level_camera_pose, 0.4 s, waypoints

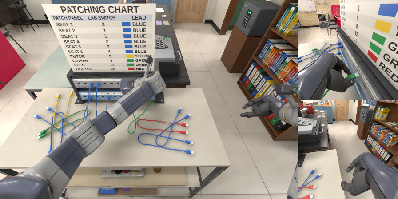R 370 436 345, -45 85 28, 53 0 85, 15, tips 15 25 124, 15 68 125, 6 43 74, -10 40 66, -22 39 59. L -98 498 556, -3 79 61, 100 8 -4, 2, tips 17 -35 125, 16 -59 126, 7 -45 63, -10 -43 56, -22 -42 51. Base. Head 0 47. Camera 1494, 0 73 68, 100 0 0
R593609336455585528553500585015t500500500i500500500m500500500r500500500l500500500 L476625389497579561600508496002t500500500i500500500m500500500r500500500l500500500 B500500500 E500500

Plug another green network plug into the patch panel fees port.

Ri500499500 L476624390495579561600506501000t500486495i502515495r500501500 B500499500 E499500
